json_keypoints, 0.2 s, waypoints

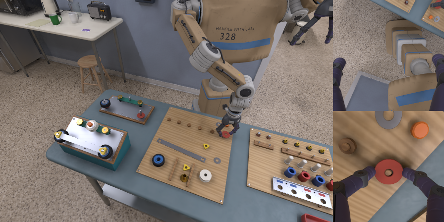R 378 -75 905, 0 0 -100, -9 100 0, 38, tips 0 -27 146, 0 28 147. L 282 203 1341, 0 0 -100, 0 -100 0, 126, tips 0 75 146, 0 -74 147. Base. Camera 915 -449 1653, -70 8 -71, 11 99 0
{"right": {"points": [378.9, -74.9, 1024.6, 381.1, -104.1, 904.6, 375.9, -46.0, 904.6], "thumb": [0.0, -27.2, 145.8], "index": [0.0, 27.7, 146.5]}, "left": {"points": [282.6, 203.0, 1460.7, 282.5, 129.8, 1340.8, 282.3, 275.9, 1340.6], "thumb": [0.0, 74.6, 146.0], "index": [0.0, -74.0, 146.6]}, "base": [0.0, 0.0, 0.000]}

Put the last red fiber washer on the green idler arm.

{"right": {"points": [379.0, -74.9, 1025.9, 380.5, -96.7, 905.9, 376.6, -53.3, 905.9], "thumb": [0.0, -21.2, 144.7], "index": [0.0, 17.9, 144.3]}, "left": {"points": [282.5, 202.7, 1460.8, 282.5, 129.7, 1340.8, 282.3, 275.8, 1340.8]}, "base": [-0.1, 0.1, 0.000]}
